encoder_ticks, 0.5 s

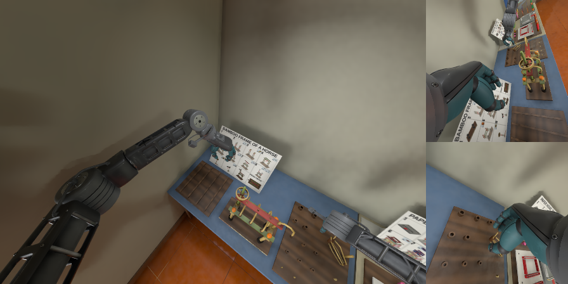R joints 33 76 -69 107 30 -74 98, 409 -499 177, -18 -7 -98, 59 -80 -6, 40, tips 15 19 124, 24 74 126, 6 74 126, -10 40 66. L joints 74 20 -70 69 97 -71 -48, 596 0 402, 0 0 -100, 1 100 0, 34, tips 15 -22 124, 24 -72 126, 7 -72 125, -10 -40 66. Torso joints 516. Base. Camera 237 7 927, 64 6 -76, 9 -100 0
2428,2917,1257,3263,2393,1212,3166,40,15,19,124,24,74,126,6,74,126,-10,40,66,2888,2278,1248,2839,3156,1236,1502,34,15,-22,124,24,-72,126,7,-72,125,-10,-40,66,516,0,0,2048

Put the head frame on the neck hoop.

2390,2839,1263,3010,2422,1250,3213,40,15,19,124,24,74,126,6,74,126,-10,40,66,2889,2278,1248,2839,3156,1236,1502,34,15,-22,124,24,-71,125,7,-72,125,-10,-40,66,516,0,0,2048
